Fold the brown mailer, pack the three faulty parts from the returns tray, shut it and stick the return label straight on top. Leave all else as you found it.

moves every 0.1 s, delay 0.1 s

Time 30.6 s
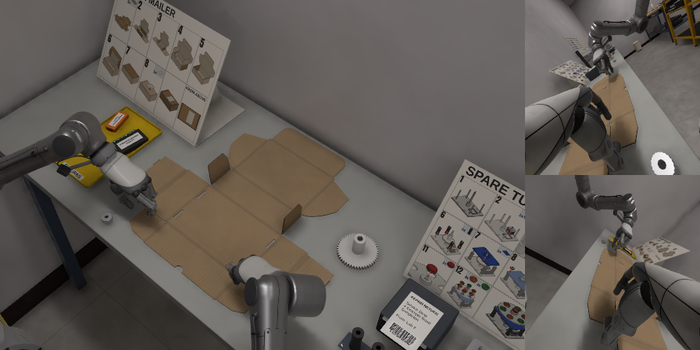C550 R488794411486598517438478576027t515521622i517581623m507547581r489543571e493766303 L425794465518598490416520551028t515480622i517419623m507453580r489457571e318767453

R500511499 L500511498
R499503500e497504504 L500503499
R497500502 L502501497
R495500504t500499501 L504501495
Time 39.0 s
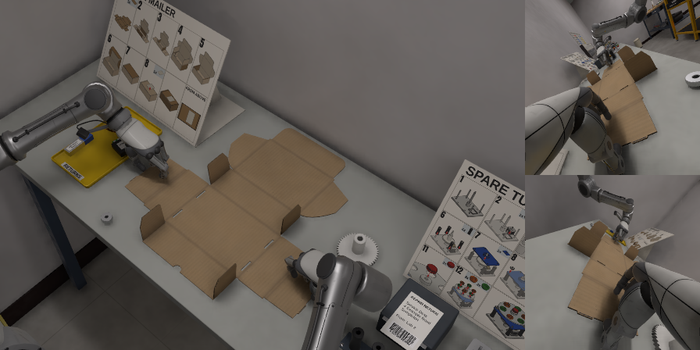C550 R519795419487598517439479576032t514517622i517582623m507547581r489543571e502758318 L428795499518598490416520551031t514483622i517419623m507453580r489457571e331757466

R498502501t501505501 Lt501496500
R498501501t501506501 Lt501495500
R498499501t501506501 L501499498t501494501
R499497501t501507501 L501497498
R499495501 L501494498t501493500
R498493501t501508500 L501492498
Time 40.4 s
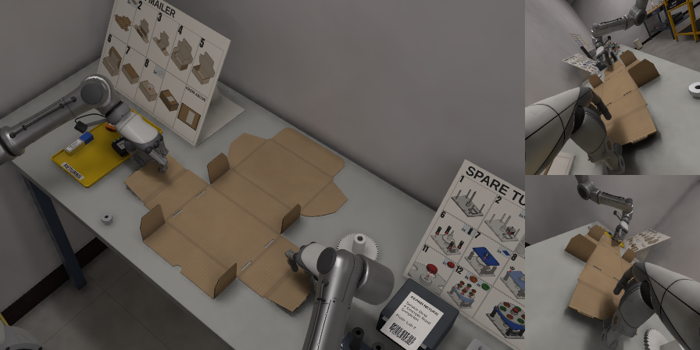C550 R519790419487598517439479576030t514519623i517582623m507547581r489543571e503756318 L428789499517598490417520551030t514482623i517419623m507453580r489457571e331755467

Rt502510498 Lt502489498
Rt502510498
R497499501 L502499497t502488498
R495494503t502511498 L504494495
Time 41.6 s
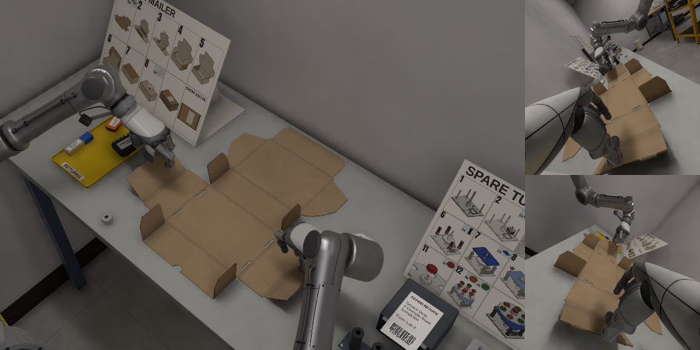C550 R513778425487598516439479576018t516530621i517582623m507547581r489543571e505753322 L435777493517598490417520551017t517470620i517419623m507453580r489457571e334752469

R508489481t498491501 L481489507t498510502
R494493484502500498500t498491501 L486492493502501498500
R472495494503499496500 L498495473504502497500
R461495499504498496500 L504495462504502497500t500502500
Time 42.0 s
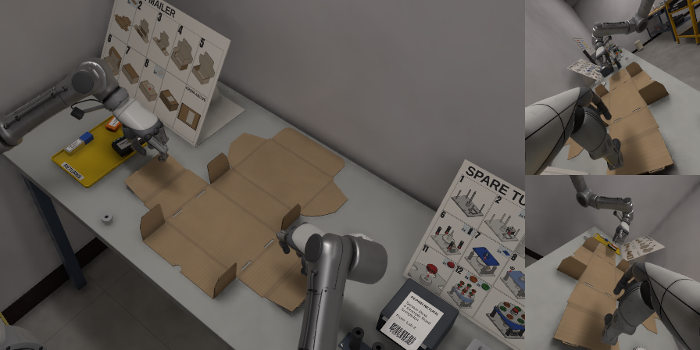C550 R509773420490598519438479575027t515521622i517582623m507547581r489543571e505754315 L431773490520598493418520553026t515479622i517419623m507453580r489457571e328753468

R459495500504498496500 L505496460504502497500e497516488
R459495500504498496500 L506496460505502497500
R461496500504498496500 L505496462505501497500
R475497500 L503497475503501497500
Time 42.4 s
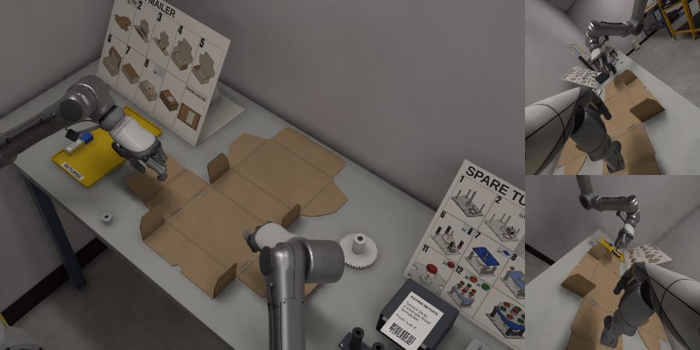C550 R494772421495597524435479573027t515521622i517582623m507547581r489543571e501759312 L433772475523597499420520556027t515479622i517419623m507453580r489457571e326759463

L501499490
hold
hold
hold
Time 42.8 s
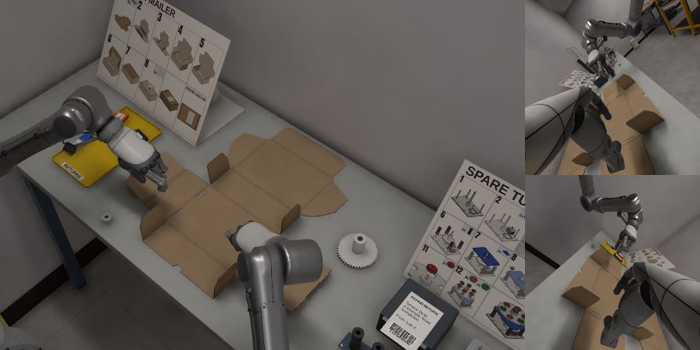C550 R490771421496597525434478572027t515521622i517582623m507547581r489543571e500760312 L434771471525597501420520557027t515479622i517419623m507453580r489457571e326760462

hold
Rt500499501i500501501
Rt499495506i501507507m499501510
Rt497485511i503518512m498512533
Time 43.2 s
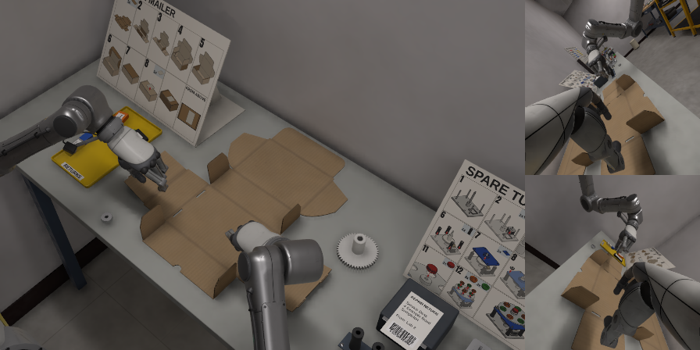C550 R490771421496597525434478572030t514519624i517584626m507547583r489543571e500760312 L434771471525597500420520557027t515479622i517419623m507453580r489457571e326760462

Rt495475510i504525510m499542550
R499499499t496476505i507520504m501556541
Ri507510500m502547519
Rt499493498i505503499m501529503
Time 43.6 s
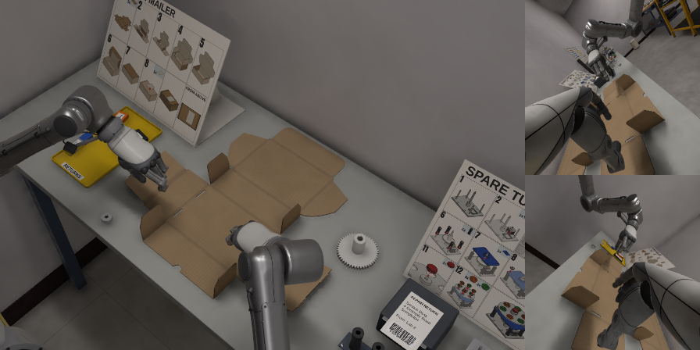C550 R490771421496597525434478572097t509492634i524611635m506599635r489543571e500760312 L434771471525597500420520557027t515479622i517419623m507453580r489457571e326760462

Rt500498499m500513500
hold
Rt500499500i500501500
R498499499501500499500t501506501i500495501m500496500 L506499496499498502500t500503501i500497501
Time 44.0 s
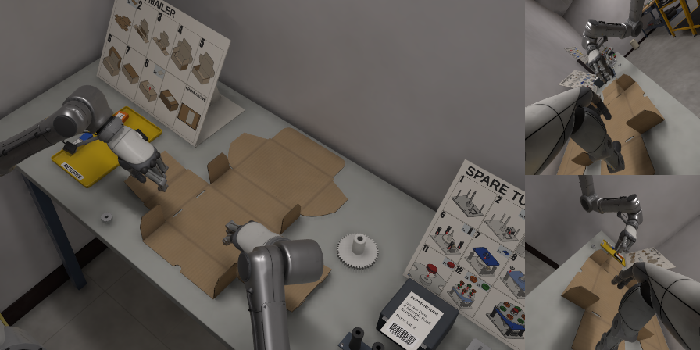C550 R490771421496597525434478572104t509490633i526612635m507612635r489543571e500760312 L434771471525597500420520557027t515479622i517419623m507453580r489457571e326760462

R494499498502500497500t501510501i500491501m500492500 L522497489498492505500t499506505i500494505
R491500497502500496500t502512501i500489500m500490500e494506500 L536496484498487507500t498509508i500493507
R490501497502499495500t502511500i500490499m500489500 L543496481498485508500t497510510i500492509
R489500497502499495500t502510500i500490500m500489500 L543498481498485508500t498511507i500490507
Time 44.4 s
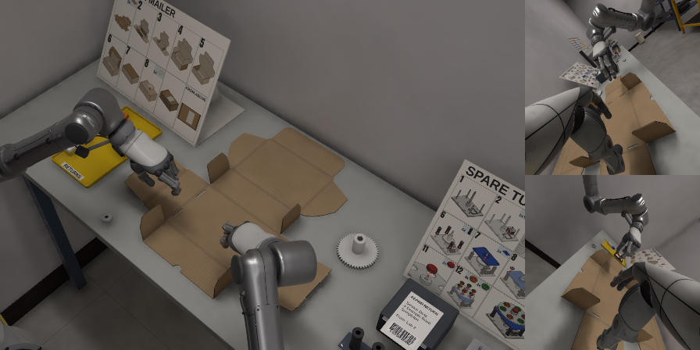C550 R487771420500596527433480571085t511501634i526601636m506603635r489543571e498762311 L445771466517599500412515545038t513487629i516412630m507453580r489457571e340760463

R489499496503500496500t502510500i500490500m500489500 L540503482498485507500i500491504e546504491
R488499496503500496500t502511500i500489500m500489500 L537509484499486506500t499505501e542506486
R488499497502500495500t502511500i500489500m500489500 L533516486500487505500t500501500
R488498497502500495500t502510500i500489500m500489500 L530523488501488505500t500501500
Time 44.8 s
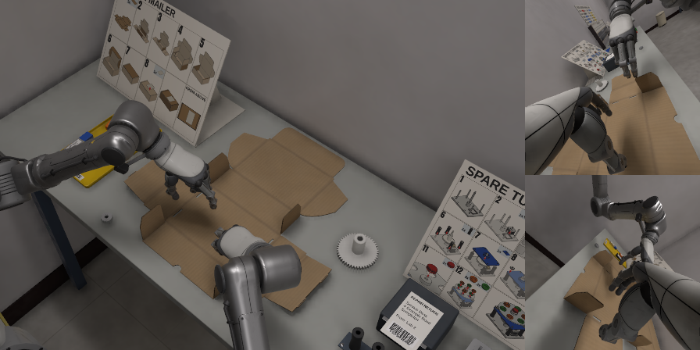C550 R482771419508595531431482570054t513516634i526586635m506587635r489543571e496764309 L463775459504600499403504522053t511496634i516401635m507453580r489457571e358762458

R488499497503500495500t501509500i500489500m500489500 L528528489501489505500
R489499498503500495500t501508500i500495500m500490500 L524529490502490504500
R489499497502500495500t500502500i500495500m500495500 L518527492502492502500
R490499497502499496500t500502500m500497500 L510523495501495501500
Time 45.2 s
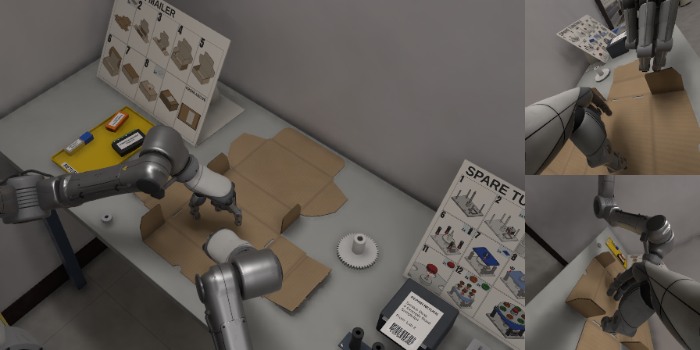C550 R479771418514593535430484570035t514525634i526577635m506575635r489543571e494766308 L473786455497600500400497509053t511497634i516401635m507453580r489457571e368765451

Rt500501500 L503520498
R497499500t501512498i499495499m500494499r500501498 L500515499
Rt500501500i500499500m501500500r500501500
Rt500499500r500500501
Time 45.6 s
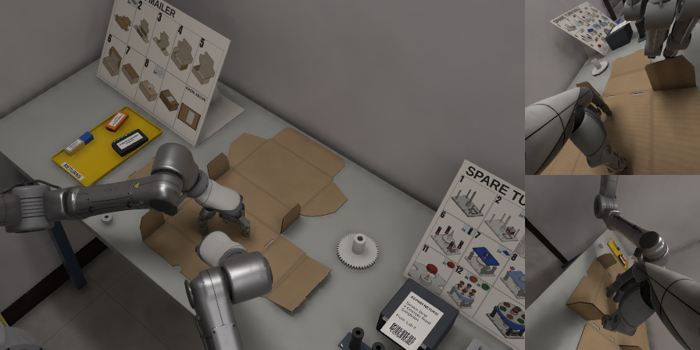C550 R477771418516592536429485569025t515531633i525572635m506571635r489544570e493767307 L475793454498600500400498506053t511497634i516402635m507453580r489457571e368767449

Rt499496501
R500499500i500501500m500501500
L498504501i500499501
R499500500t500501500i500499500m500499500
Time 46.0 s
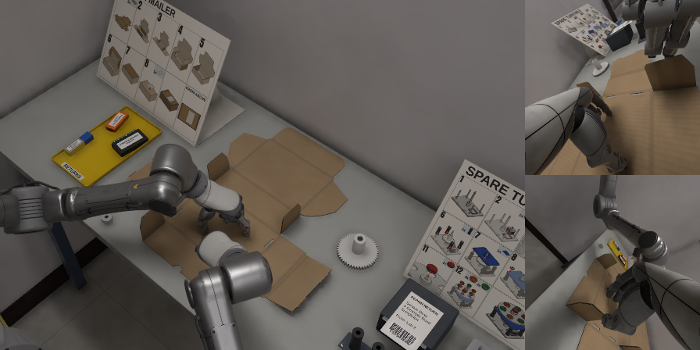C550 R477771418516592536429485569030t515528634i526573635m507574635r489543572e493767308 L475793454499600501400499506053t511497634i516402635m507453580r489457571e367767449

R498507500502501498500t501504500i500496500m500496500 L498506500
R498517499503501497500t501509498i500496499m499496499r500500499 L498508500
R497522498504501496500t500501500i500499500m499500500 Li500498500
R498522499505502495500t500501500i500499500m500499500 L499508501
